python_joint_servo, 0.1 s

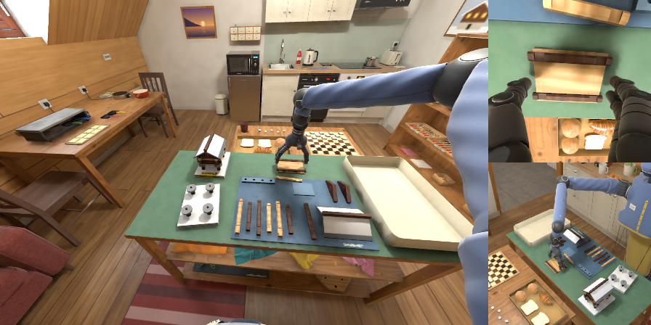R joints 107 30 -123 86 -67 16 58, 878 -259 872, 0 2 -100, 7 100 2, 143, tips 0 -83 179, 15 82 179, -15 82 179. Torso joints 652. Base. Camera 143 -31 1479, 76 5 -65, 4 -100 -2
arm.servo_j([1.864, 0.531, -2.141, 1.492, -1.173, 0.274, 1.016])
arm.gripper.move(0.143)
arm.move_thumb(0.000, -0.083, 0.179)
arm.move_index(0.015, 0.082, 0.179)
arm.move_middle(-0.015, 0.082, 0.179)
torso.move(0.652)
base.move(0.000, 0.000, 0.000)

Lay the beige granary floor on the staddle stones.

arm.gripper.move(0.152)
arm.move_thumb(0.000, -0.092, 0.176)
arm.move_index(0.015, 0.091, 0.178)
arm.move_middle(-0.015, 0.090, 0.178)
